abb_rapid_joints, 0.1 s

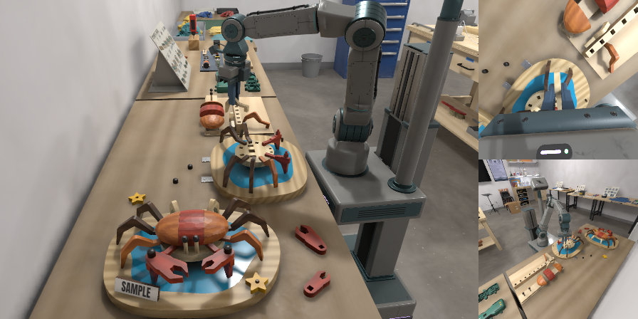R joints 107 -25 83 104 22 77 14, 462 -33 180, 2 -7 -100, -68 -73 4, 10. Torso joints 393. Base. Camera 594 1050 593, -12 -86 -50, -99 14 0
MoveAbsJ [107.1,-25.1,83.4,104.0,22.4,77.0,14.2], vmax, fine, tool0;
g_MoveTo 10.0;
Set_torso [392.8];
Set_base [0.0,0.0,0.0];

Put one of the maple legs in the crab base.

MoveAbsJ [109.0,-24.8,90.6,100.4,23.9,79.0,12.3], vmax, fine, tool0;
g_MoveTo 0.3;
